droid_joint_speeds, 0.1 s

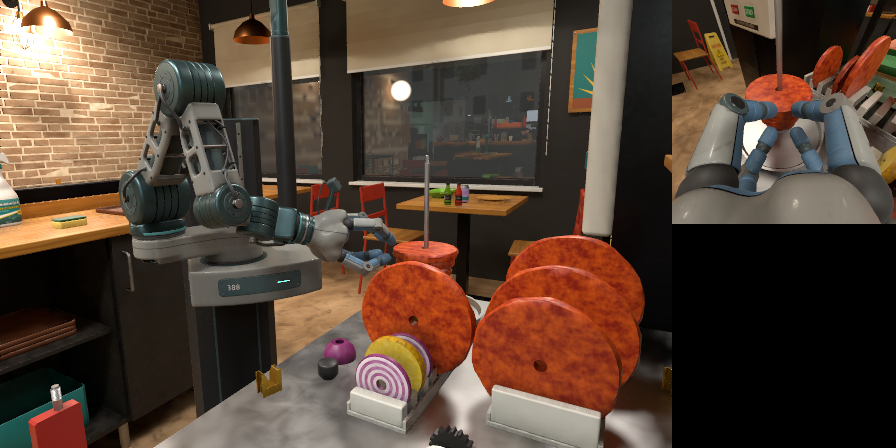R joints 72 -100 34 135 -65 -24 65, 310 273 164, 1 95 -30, 71 -22 -67, 32, tips 0 -25 156, 26 0 156, 0 26 155, -26 0 155. Torso joints 565. Base. Camera 1122 -96 382, -93 31 -19, 32 95 -3

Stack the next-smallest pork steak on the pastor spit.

[-0.91, 0.39, -0.82, -0.75, 1.29, 1.44, 1.53, 0.76, 0.000, 0.000, 0.000, 0.000, 0.000, 0.000, 0.000, 0.000, 0.000, 0.000, 0.000, 0.000, -0.007, 0.000, 0.000, 0.00]
